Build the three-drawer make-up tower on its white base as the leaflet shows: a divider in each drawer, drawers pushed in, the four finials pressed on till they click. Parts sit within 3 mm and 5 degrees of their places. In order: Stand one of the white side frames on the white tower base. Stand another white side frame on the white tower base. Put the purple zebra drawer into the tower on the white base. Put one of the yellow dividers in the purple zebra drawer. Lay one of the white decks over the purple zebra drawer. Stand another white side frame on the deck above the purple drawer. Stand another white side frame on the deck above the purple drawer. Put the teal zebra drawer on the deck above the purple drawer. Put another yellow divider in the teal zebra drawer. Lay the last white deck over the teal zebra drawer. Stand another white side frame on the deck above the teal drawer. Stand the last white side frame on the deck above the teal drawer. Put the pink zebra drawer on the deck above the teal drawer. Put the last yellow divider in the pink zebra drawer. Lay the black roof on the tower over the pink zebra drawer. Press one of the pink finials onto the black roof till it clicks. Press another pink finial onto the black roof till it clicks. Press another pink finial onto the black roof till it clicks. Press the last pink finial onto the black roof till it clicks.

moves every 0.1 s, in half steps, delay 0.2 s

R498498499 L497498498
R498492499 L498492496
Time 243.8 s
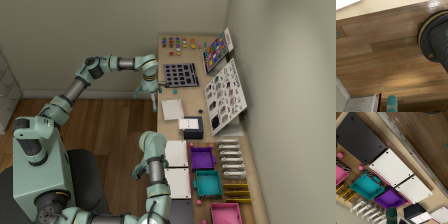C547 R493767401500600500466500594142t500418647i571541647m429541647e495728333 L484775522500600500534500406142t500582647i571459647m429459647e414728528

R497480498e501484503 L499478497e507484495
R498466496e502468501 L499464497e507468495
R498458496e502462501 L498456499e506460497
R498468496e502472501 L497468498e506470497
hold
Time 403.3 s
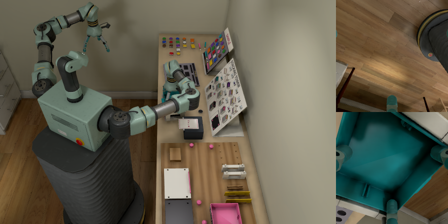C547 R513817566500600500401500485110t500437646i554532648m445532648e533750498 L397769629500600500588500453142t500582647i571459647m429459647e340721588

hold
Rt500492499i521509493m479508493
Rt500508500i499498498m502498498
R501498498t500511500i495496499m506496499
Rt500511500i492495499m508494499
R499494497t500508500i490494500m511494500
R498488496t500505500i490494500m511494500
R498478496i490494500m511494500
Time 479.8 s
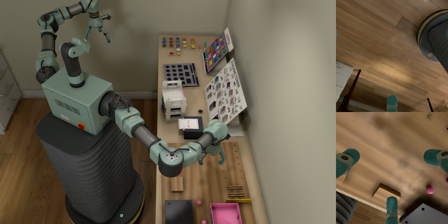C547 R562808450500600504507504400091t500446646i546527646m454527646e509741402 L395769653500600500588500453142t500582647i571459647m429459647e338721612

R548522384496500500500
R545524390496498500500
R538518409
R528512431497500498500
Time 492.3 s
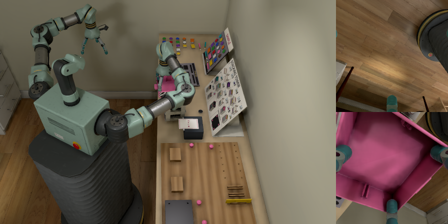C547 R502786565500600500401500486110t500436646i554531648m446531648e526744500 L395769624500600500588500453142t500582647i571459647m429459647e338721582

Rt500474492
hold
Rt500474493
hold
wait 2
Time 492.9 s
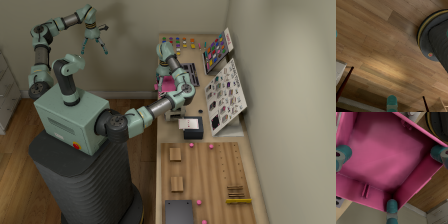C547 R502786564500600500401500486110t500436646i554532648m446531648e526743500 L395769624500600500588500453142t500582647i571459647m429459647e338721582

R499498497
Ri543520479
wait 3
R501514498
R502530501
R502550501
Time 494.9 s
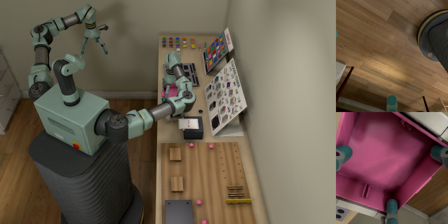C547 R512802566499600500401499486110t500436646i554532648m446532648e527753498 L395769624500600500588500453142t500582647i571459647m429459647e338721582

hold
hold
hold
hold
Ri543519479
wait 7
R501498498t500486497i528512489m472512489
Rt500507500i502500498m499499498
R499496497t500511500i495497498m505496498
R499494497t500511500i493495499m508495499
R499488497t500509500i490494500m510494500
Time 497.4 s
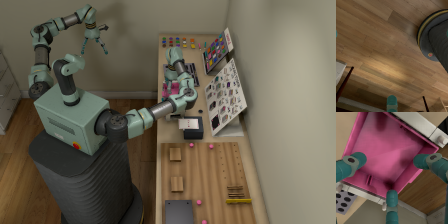C547 R515792563500600500401500483063t500457646i533519647m468518646e529746495 L395769624500600500588500453142t500582647i571459647m429459647e338721582

R562492379500470500500t500512500i490494500m510494500e547502393
R564504380499468502500t500512500i495497500m504498500
R564510380500468500500t500505500i495497500m504498500
R561516381500468500500t500505500
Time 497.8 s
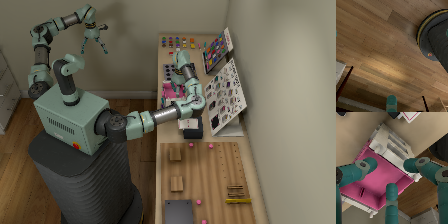C547 R525787546500600501406500467035t500472647i521512647m479512647e538743477 L395769624500600500588500453142t500582647i571459647m429459647e338721582

R561520381498468499500t500505498i492495497m508495497
R560522382498468499500t500517493i479488488m521488488
R560524382498468499500t500503499i496498498m504498498
R560524382500468500500t500497502i506504503m494503503
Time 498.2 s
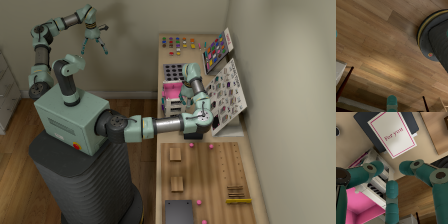C547 R536790525500600501414500449022t500480646i516509646m484509646e544744455 L395769624500600500588500453142t500582647i571459647m429459647e338721582

R561524381499468502500
R561524381500468500500
R560524382500468500500
R560524382500468500500
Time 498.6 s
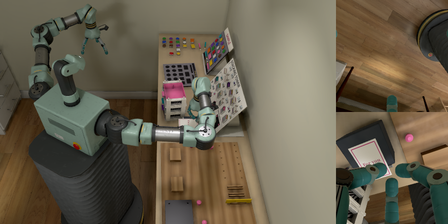C547 R547795504500600500425500433017t500482646i514508646m486508645e544745434 L395769623500600500588500453142t500582647i571459647m429459647e338721582

R560524382498470499500
R560524382498470499500
R560524382501468498500
R560524382501468498500
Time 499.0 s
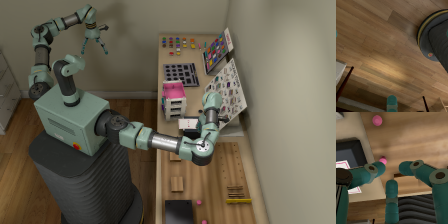C547 R559800484499600500440500420021t500481646i516510647m484509646e540745415 L395769623500600500588500453142t500582647i571459647m429459647e339721582

R560522382501468498500
R560522382498468499500
R559522384500468500500
R559524384500468500500
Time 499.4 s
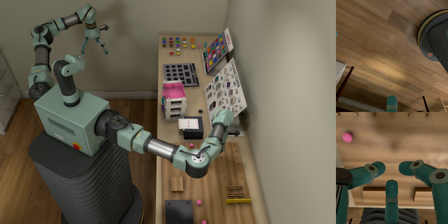C547 R570804463500600500456500410021t500481646i516510647m484509646e534744402 L395769623500600500588500453142t500582647i571459647m429459647e339721582

R560524382501468498500
R560524382499468497500e489502480
R560522382499468497500e495508488
R559522384498468499500
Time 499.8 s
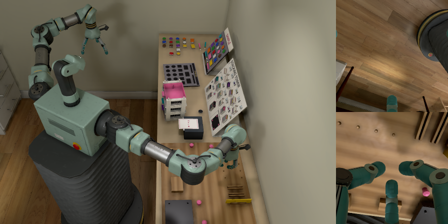C547 R581809442499600500475500403021t500481646i516510647m484509646e530742394 L395769623500600500588500453142t500582647i571459647m429459647e339721582

R558524386500470500500
R551536403501472498500
R540548422499478497500
R524554449499486497500
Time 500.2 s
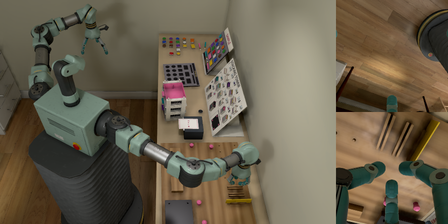C547 R592814422499600500493500400021t500481646i516510647m484509646e529743393 L395769623500600500588500453142t500582647i571459647m429459647e339721582

R511552472
R502534488
hold
hold
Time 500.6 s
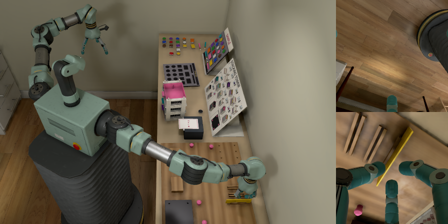C547 R598823411500600501503501400022t500481646i516510647m484509646e532745397 L395769623500600500588500453142t500582647i571459647m429459647e339721582

hold
R497496501
hold
R496498502
R495498504
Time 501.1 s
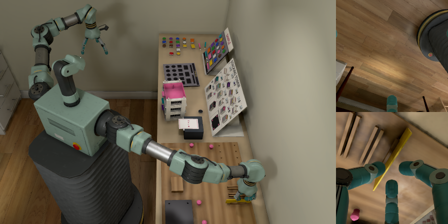C547 R598826411500600500504500400022t500481646i516510647m484509646e532745398 L395769623500600500588500453142t500582647i571459647m429459647e339721582

hold
hold
hold
R498510496500498500500
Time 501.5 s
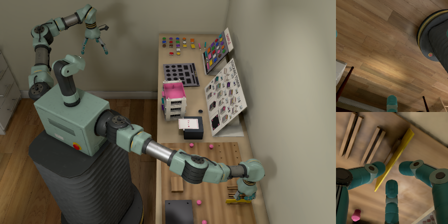C547 R598826411500600500503500400022t500481646i516510647m484509646e532745398 L395769623500600500588500453142t500582647i571459647m429459647e339721582

R500524493
R500532493
R499530495498500499500
R498528499
R497524501
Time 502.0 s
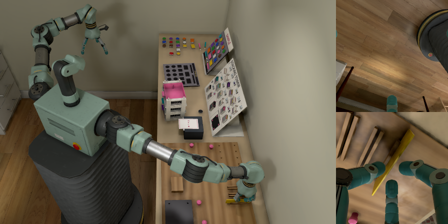C547 R598830411500600500504500400022t500481646i516510647m484509646e533746399 L395769623500600500588500453142t500582647i571459647m429459647e339721582

hold
R497504498
hold
hold
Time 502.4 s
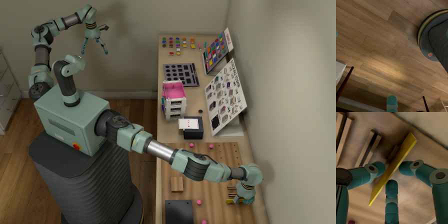C547 R598834411500600500504500400022t500481646i516510647m484509646e534747401 L395769623500600500588500453142t500582647i571459647m429459647e339721582

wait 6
Rt500505500i496497500m504498500
hold
Ri496497500m504498500
Rt500505500i495497500m505498500
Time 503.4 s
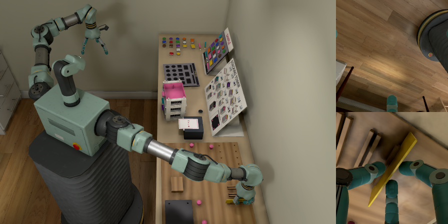C547 R598835410500600500504500400020t500482646i516509647m484509647e534747401 L395769623500600500588500453142t500582647i571459647m429459647e339721582

Ri495498500m504498500
Rt500504500i495498500m505497500
Rt500501500i495497500m505497500
Rt500499500i499499500m505497500
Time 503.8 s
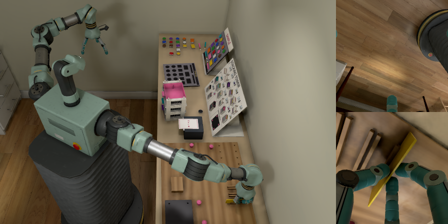C547 R598835410500600500504500400008t500488647i511506647m489506647e534747401 L395769623500600500588500453142t500582647i571459647m429459647e339721582

R497492498t500501499i498498499
R497482498t500513493i485490489m515491489
R498468499t500525485i471483476m527484476
R497452501t500532477i464479464m534480463
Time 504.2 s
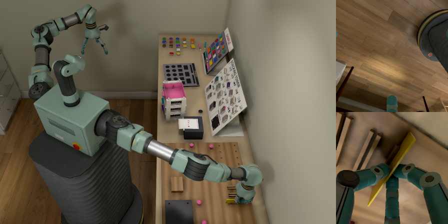C547 R598834410500600500504500400004t500488647i508505647m493505648e534747401 L395769623500600500588500453142t500582647i571459647m429459647e339721582

R496432500t500530478i466480465
R496412500t500529479m533480465
R494406506
R489414515
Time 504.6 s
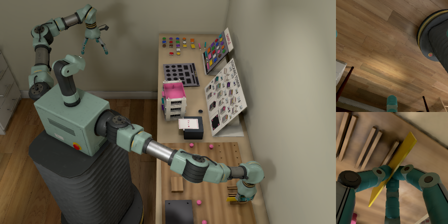C547 R598828410500600500504500400000t500491645i505504645m496504646e532745398 L395769623500600500588500453142t500582647i571459647m429459647e339721582

R483436525e494494487
R479460536e496500491
R480480535
hold
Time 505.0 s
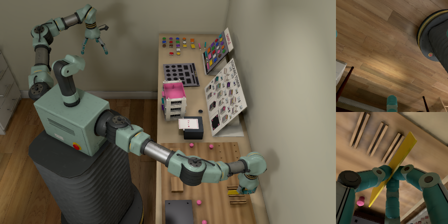C547 R597813412500600500504499400000t500491645i505504645m496504645e530742394 L395769623500600500588500453142t500582647i571459647m429459647e339721582

R492496507
hold
hold
hold
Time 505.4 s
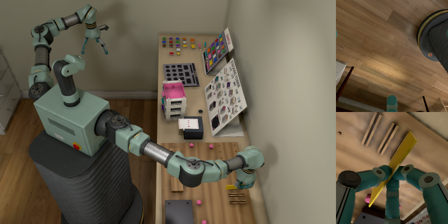C547 R595811417500600499504499400000t500491645i505504645m496504645e529743393 L395769623500600500588500453142t500582647i571459647m429459647e339721582

R485490522502506501500
R473484547502514501500
R458476577501522503500
R447472596499528502500
R439468610501532503500
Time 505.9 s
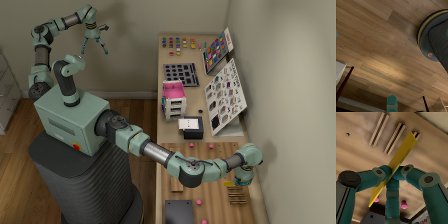C547 R592810422500600500499500400000t500491645i505504645m496504645e528742392 L395769623500600500588500453142t500582647i571459647m429459647e339721582

R436468616501534503500
R435466617501534503500
R435466617501534503500
R436466616501534503500
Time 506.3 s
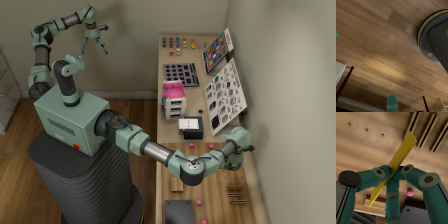C547 R582805441498600500480500402000t500491645i505504645m496504645e529742394 L395769624500600500588500453142t500582647i571459647m429459647e339721582

R436466616502534504500
R435468617501534503500
R435468617501534503500
R435468617501534503500
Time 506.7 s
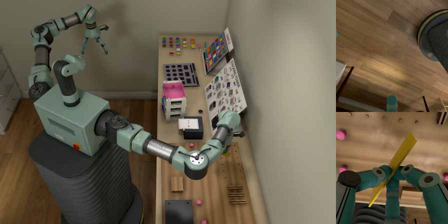C547 R571799462497600501460500408000t500491645i505504645m496504645e534743401 L395769623500600500588500453142t500582647i571459647m429459647e339721582

R436466616501534503500
R436466616501534503500e531500591 Le506500501
R435466617501534503500
R435466617502534501500
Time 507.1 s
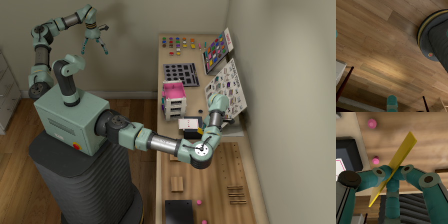C547 R560794483496600502442499418000t500491645i505504645m496504645e539745413 L395769623500600500588500453142t500582647i571459647m429459647e339721582

R435466617501534503500
R436466616502534504500
R436466616502534504500
R436470616501534503500
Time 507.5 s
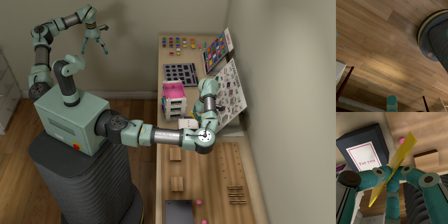C547 R549789504495600503427498432000t500491645i505504645m496504645e544744430 L395769624500600500588500453142t500582647i571459647m429459647e339721582

R435472617502534501500
R435476617502534501500
R433478616502536501500
R433482616503536502500
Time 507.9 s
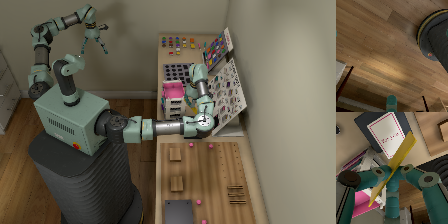C547 R538784525494600505414498449000t500491645i505504645m496504645e544743451 L395769624500600500588500453142t500582647i571459647m429459647e339721582

R435486617503534502500
R435490617503534502500
R437492614502534501500
R444506597503530499500
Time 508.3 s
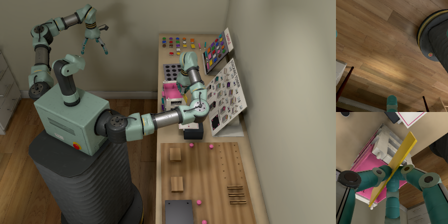C547 R527781546494600507405497468000t500491645i505504645m496504645e540743472 L395769624500600500588500453142t500582647i571459647m429459647e338721582

R456522576503524499500
R471540546
R487546523502506501500
R497536505502502501500
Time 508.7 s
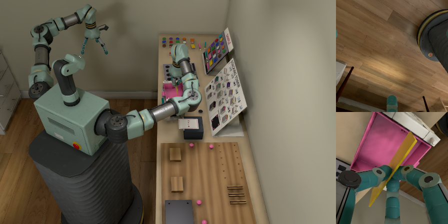C547 R517783563496600509401497485000t500491645i505504645m496504645e533744490 L395769624500600500588500452142t500582647i571459647m429459647e338721582

R501518498
hold
hold
hold
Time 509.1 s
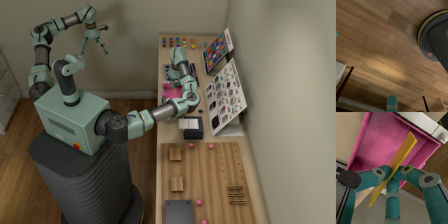C547 R516789565495599509401496487000t500491645i505504645m496504645e531748492 L395769624500600500588500452142t500582647i571459647m429459647e338721582

hold
hold
R503498495
hold
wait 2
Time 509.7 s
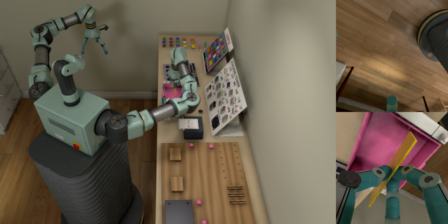C547 R517789565495599509401497487000t500491645i505504645m496504645e531749492 L395769624500600500588500453142t500582647i571459647m429459647e338721582

R498506499499500497500
R498512499499500495500
R498514499
R498512499
R499508495
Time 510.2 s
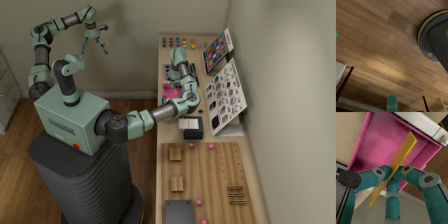C547 R517790565497600509401498487000t500491645i505504645m496504645e531749492 L395769624500600500588500453142t500582647i571459647m429459647e338721582

R500508493
R500506493498500499500
R499508497496500500500
R499508502491500499500
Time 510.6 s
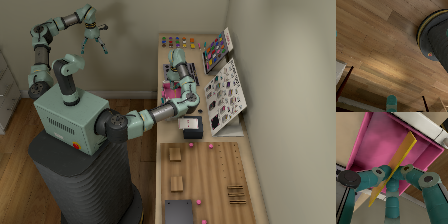C547 R517793564498600509401499487000t500491645i505504645m496504645e531750492 L395769624500600500588500453142t500582647i571459647m429459647e338721582

R497506505488500498500
R498504503
R499504502
R501502498
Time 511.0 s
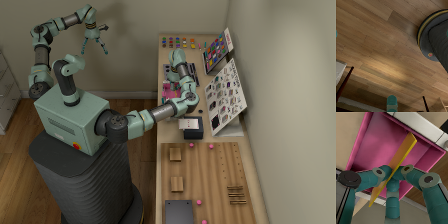C547 R517795565498600504401499487000t500491645i505504645m496504645e530750494 L395769624500600500588500453142t500582647i571459647m429459647e338721582

R502502497
R504500498
R504500498
R504498498
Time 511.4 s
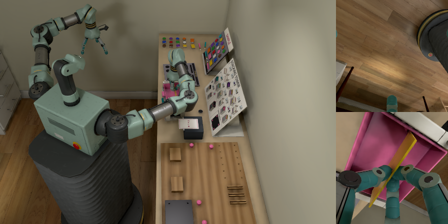C547 R517795565499600502401499487000t500491645i505504645m496504645e529749495 L395769624500600500588500453142t500582647i571459647m429459647e338721582

hold
R501500498
R498500496
hold
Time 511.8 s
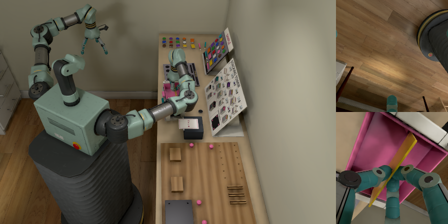C547 R517796565499600502401499487000t500491645i505504645m496504645e529749495 L395769624500600500588500453142t500582647i571459647m429459647e338721582

R498500496500500500500
R499498497
hold
hold
R498512496
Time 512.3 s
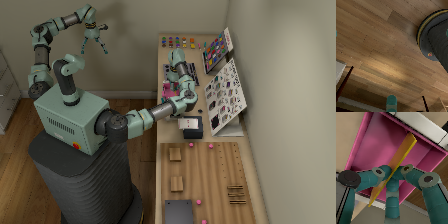C547 R517796565499600502401499487000t500491645i505504645m496504645e529750495 L395769624500600500588500452142t500582647i571459647m429459647e338721582

R498526496
R498538496
R497536498
R497524498e493528505
Re493516508
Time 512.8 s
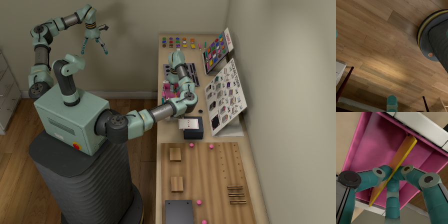C547 R517800565499600502401499487000t500491645i505504645m496504645e529752495 L395769624500600500588500453142t500582647i571459647m429459647e338721582

hold
hold
hold
Rt500522485i473484476m526484476
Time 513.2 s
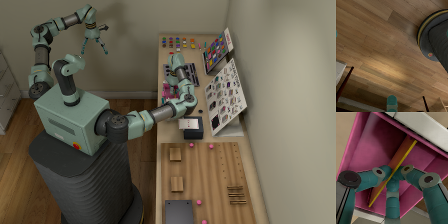C547 R517803565499600502401499487000t500491645i505504645m496504645e529755495 L395769624500600500588500453142t500582647i571459647m429459647e338721582

R499498497t500508496i490494494m510494494
R499496497t500499500i501500500m499500500
R499494497t500498500i502501500m498501500
R499490497t500497500i502501500m498501500
R499482497t500497499i503501499m497501499
R499470497t500489500i510505500m489506500
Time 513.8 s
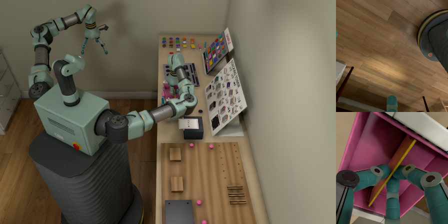C547 R516803565499600502401499487004t500488646i507505646m493505646e529755495 L395769624500600500588500453142t500582647i571459647m429459647e338721582

R499456495t500489500i510505500
R500440488t500494501i509505501m491505501
R500430479m495502501
R500438468
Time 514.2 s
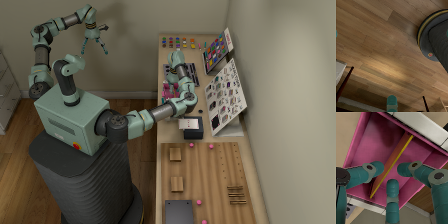C547 R516798565499600502401499487023t500478646i515509646m485510646e529752495 L395769624500600500588500453142t500582647i571459647m429459647e338721582

R500456461
R500476468
R501488482
hold
